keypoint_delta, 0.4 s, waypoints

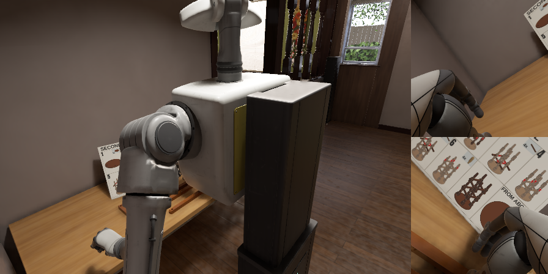R -174 739 1183, 1 100 0, -73 1 69, 27, tips 15 30 134, 25 71 135, 6 74 135, -11 75 131. L -409 709 658, -51 82 28, 72 58 -39, 13, tips 15 -30 134, 17 -72 135, 7 -47 80, -11 -43 71. Base. Camera 1411, -2 39 92, 100 4 0

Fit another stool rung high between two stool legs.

R500556499501500498495499504t499497500i500503500m500499500r500500500 L500500500t500500500i500500500m500500500r500500499 B500500500
